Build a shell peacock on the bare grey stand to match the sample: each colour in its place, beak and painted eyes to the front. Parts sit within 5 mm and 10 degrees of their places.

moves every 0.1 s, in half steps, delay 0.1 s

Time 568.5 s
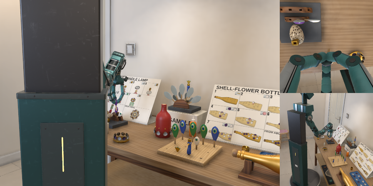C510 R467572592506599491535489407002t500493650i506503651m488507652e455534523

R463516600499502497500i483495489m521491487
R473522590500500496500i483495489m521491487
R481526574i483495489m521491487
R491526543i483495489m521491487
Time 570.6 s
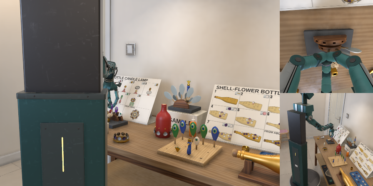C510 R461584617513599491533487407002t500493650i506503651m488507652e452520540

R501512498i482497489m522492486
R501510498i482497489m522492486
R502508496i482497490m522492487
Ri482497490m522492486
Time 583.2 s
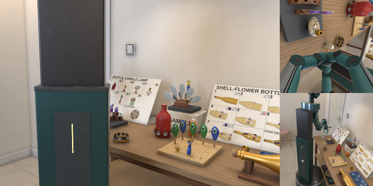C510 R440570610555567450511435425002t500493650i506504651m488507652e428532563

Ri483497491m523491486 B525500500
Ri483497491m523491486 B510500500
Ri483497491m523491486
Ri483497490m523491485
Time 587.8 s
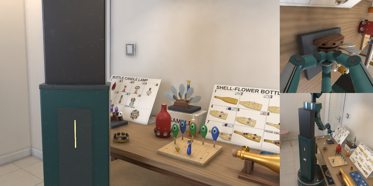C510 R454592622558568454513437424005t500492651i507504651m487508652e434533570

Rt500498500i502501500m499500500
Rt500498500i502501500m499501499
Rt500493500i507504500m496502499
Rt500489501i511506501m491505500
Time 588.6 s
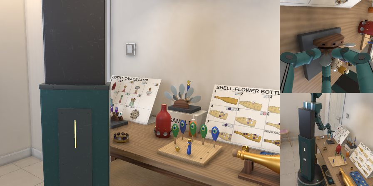C510 R454592621558568454513437424029t500478652i519511652m479512652e434533570

R494478506502500501500
R502458508505500503500
R516442504511498506500
R538426500518498509500
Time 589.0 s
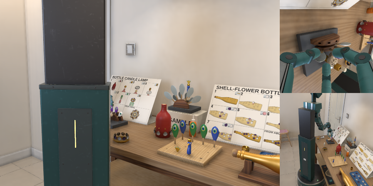C510 R455584623556571458515441421030t500477653i520511652m480512653e435534568

R557418494523498512500t500497500i502501500m498501500
R569416489524498515500t500493500i506504500m494503500
R574418489526500516500
R575420490526500516500
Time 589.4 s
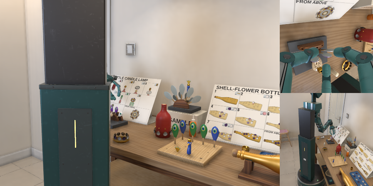C510 R468566622548584474522460411040t500471653i524514652m476514653e443539561

R576424488527498517500
R579426488529500518500
R582426487529500518500
R584428488526500519500
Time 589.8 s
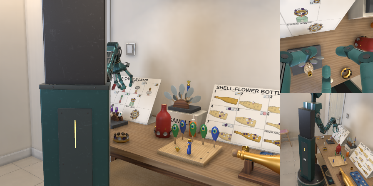C510 R485550619536593494527484405043t500470653i526515652m474515653e455538560

R584432486526500519500
R585436489526500519500
R585438489522500518500
R576444488518500514500
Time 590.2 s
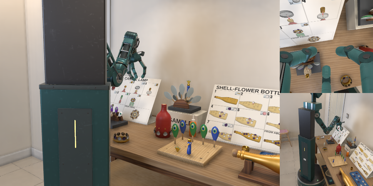C510 R503536617522597513528506404043t500470653i526515652m474515653e472533560

R564452491511500508500
R541466495506500506500
R523478499
R509490500
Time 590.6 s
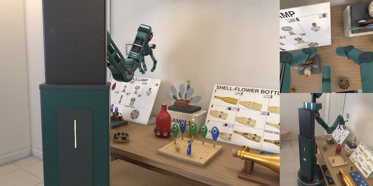C510 R513528615518597519528513405043t500470653i526515652m474515653e482528560

hold
hold
hold
B493500500
B482500500
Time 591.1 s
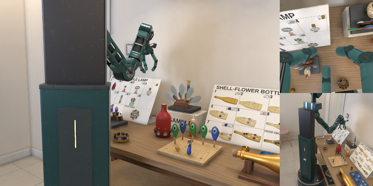C510 R514527616518597519528513405043t500470653i526515652m474515653e482528560

B469500500
B458500500
B448500500
B442500500
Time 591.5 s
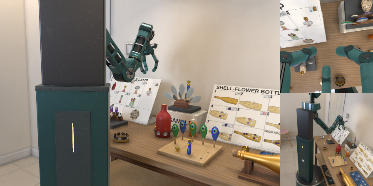C510 R514528601518597518527513405043t500470653i526515652m474515653e483528542

B438500501
B437500501
B439500500
B444500500
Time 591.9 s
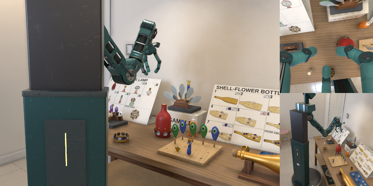C510 R516527573518597519528513405043t500470653i526515652m474515653e484528515

B451500500
B460500500
B471500500
B484500500
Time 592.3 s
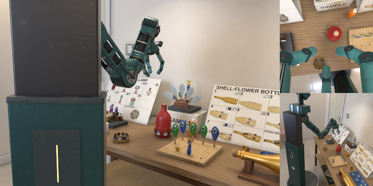C510 R517527553518597519528514405043t500470653i526515652m474515653e485528497

hold
hold
hold
hold
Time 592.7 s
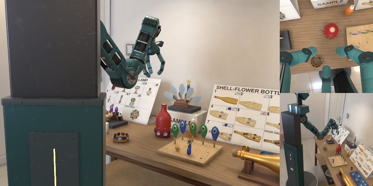C510 R517527551518597519528513405043t500470653i526515652m474515653e485528496

hold
R505506491
R511518488
R520534479500498504500
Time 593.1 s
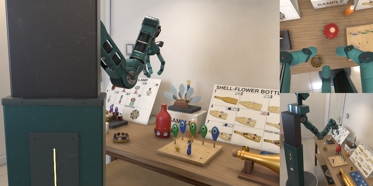C510 R518528550518597519528513405043t500470653i526515652m474515653e485529495

R530548469499496511500
R540560455499492515500
R549568447500490518500
R551572443498490521500
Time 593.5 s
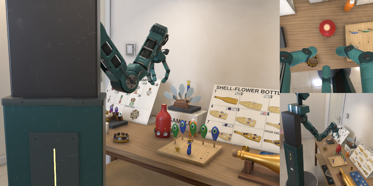C510 R525540542509598519531515406043t500470653i526515652m474515653e488532485

R550572445498490521500
R549572447498490521500
R549574447499490520500
R549574447500492518500
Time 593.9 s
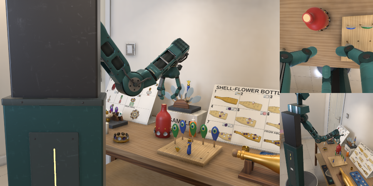C510 R535556530491598517535520408043t500470653i526515652m474515653e494531477

R547574450500492518500
R536570462500494513500
R522564475499498506500
R509548487499498502500
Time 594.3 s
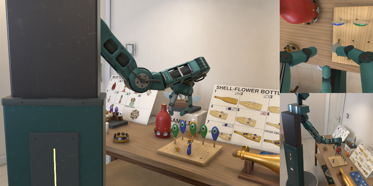C510 R544572520478596517537524410043t500470653i526515652m474515653e501527473

R503530495
R501514498
hold
hold
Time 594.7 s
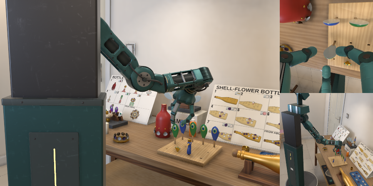C510 R544578519478596517538524411043t500470653i526515652m474515653e501527473

hold
R499508502
R500520500
R500534500
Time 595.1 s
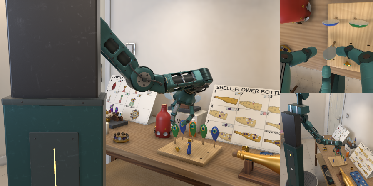C510 R544580519478596517538524411043t500470653i526515652m474515653e501527473

R500542500500502500500
R500538500
R500526500
hold
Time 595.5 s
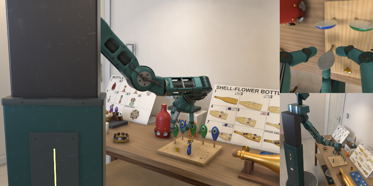C510 R544587519478596517537524410043t500470653i526515652m474515653e502526473

R500502500
hold
Rt500503500i498499500m503498500
Rt500505500i496498500m505497500
Rt500505500i496498500
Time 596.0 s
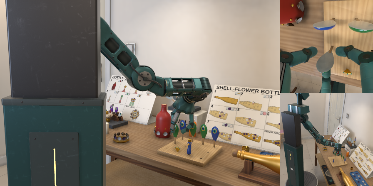C510 R544588519478596517537524410039t500473653i524514652m476514653e502526473

Rt500505500i496498500m505497500
Rt500505500i496498500m505497500
Rt500505500i496498500m505497500
Rt500505500i496498500m505497500
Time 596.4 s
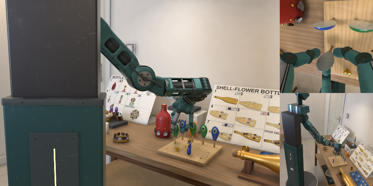C510 R544588519478596517537524410026t500479653i520511652m482510653e502526473

Rt500505500i496498500m505497500
Rt500505500i496497500m505497500
Rt500505500i496497500m505497500
Rt500505500i496497500m506497499
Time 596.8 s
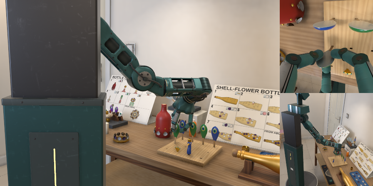C510 R544588519478596517537524410015t500485653i515509653m487507653e502526473

Rt500500499i495497500m501499499
Rt500503498i497498498m506497497
Rt500509495i490495494m513492492
Rt500515493i485491490m520488488
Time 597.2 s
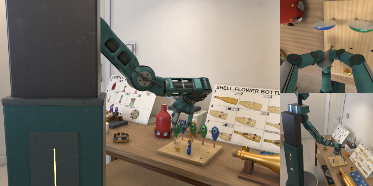C510 R544588519478596517537524410011t500487652i512507652m488507653e502526473

Rt500515493i484491490m522487486
Rm522487485
R500498500i488493492m522487486
R500488500t500511494i488494493
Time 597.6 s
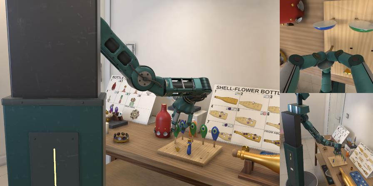C510 R544588519478596517537524410006t500491651i508505650m488507653e502526473

R499476502i488494493m522487486
R494456503498500499500
R484442505497500496500i488495493m522486486
R458440511491500491500t499510494i488495493
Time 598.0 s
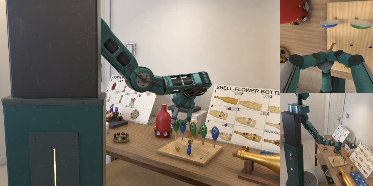C510 R543579520479597516537523410006t500491651i508505650m487507653e499529473

R431446520487500486500t499510494i488496493m522486485
R408464528483502482500t499510494i488496493m522486485
R395484531480502478500t499510495i488496494m522486485
R390502532480502478500t499510495i488497494m522485485
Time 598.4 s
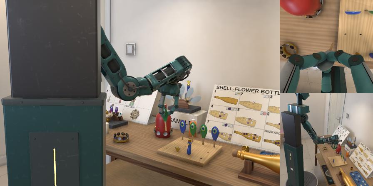C510 R525571525493600504538506408005t500491650i508505650m487507653e483538476

R393514531480502478500t499510495i488497494m522485485
R393516531482502479500t499510495i488497494m522485485
R393512531484502480500t499510495i488498494m522485485
R404506528487502486500t499510495i488498494m523485485
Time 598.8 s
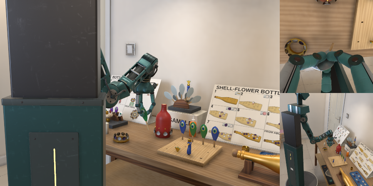C510 R502573532510599489536486408005t500491651i508505650m487507653e465544477

R417498524491500491500t499510494i488498494m523485484
R441496516496500495500t498510494i488498494m523485484
R464496508t498509495i488499495m523485484
R485498503t498509495i489499495m523484484
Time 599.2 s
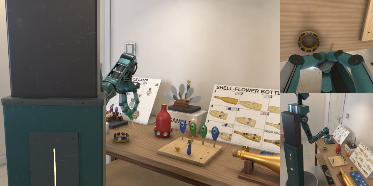C510 R489573536514598485535481408005t500491651i508505650m487507653e459545478

Rt498509495i489499495m523484484
Rt498509495i489500495m523484484
Rt498509495i489500495m523484483
R499498502t498509495i489500495m523484483
Rt498509495i489500495m523484483 B506500500
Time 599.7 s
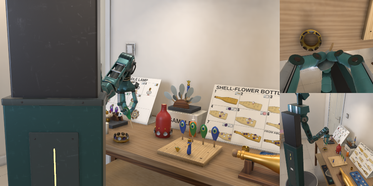C510 R488573536514598485535481408005t500491651i508505650m487507653e458545478

R500500500t498509495i489501495m523484483 B517500500
Rt498509495i489501495m523484483 B530500500
Rt498509495i490501496m524484483 B541500499
Rt498509495i490502496m524484483 B550500499
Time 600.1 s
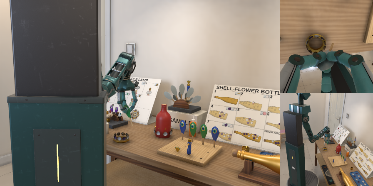C510 R487573547514598485535481408005t500491651i508505650m487507653e458545490

Rt498509495i490502496m524484482 B557500499
Rt498509495i489502496m524483482 B561500499
Rt498508495i489502496m524483482 B563500499
Rt498508495i489503496m524483482 B561500500
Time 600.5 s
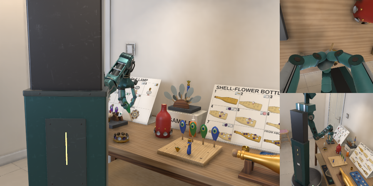C510 R486573574514598485535481408006t500491651i508505650m487507653e456545516

Rt498509495i489503496m524483482 B556500500
Rt498509496i489503496m524483482 B549500499
Rt498509496i489503496m524483482 B540500499
Rt498509496i490503497m524483482 B529500500
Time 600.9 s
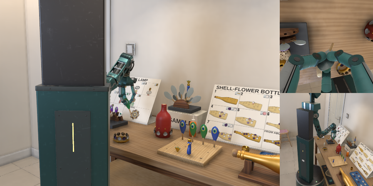C510 R485573596514598484534481408006t500491651i508505650m488507653e455545538

Rt498509495i490503496m524483482 B516500500
Rt498509495i489503496m524483482
Rt498509495i489503496m524483482
Rt498508495i489503496m524483481
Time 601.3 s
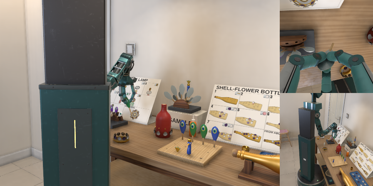C510 R485573600514598485534481408006t500491651i509505650m488507653e455545542

Rt498508495i490503496m524483481
Rt498508496i490503497m524483482
Rt498509496i490503497m524483482
Rt498509496i490503497m524483482
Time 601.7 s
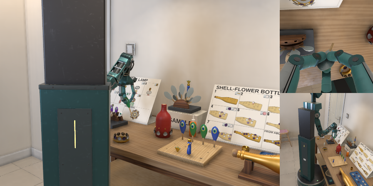C510 R485573600514598485534481408006t500491651i509505650m488507653e455545542

Rt498509495i489503496m524483482
Rt498509495i489503496m524483482
Rt498509495i489503496m524483482
R497502505t498508495i489503496m524483482
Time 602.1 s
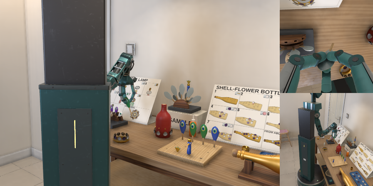C510 R485573599514598485534481408006t500491651i509505650m488507653e455545542

R489504512t498508495i489503496m524483482
R480504525497500496500t498508495i489503496m524483482
R468506547495500493500t498508496i489503497m524483482
R457508568492500489500t498508496i489503496m524483482
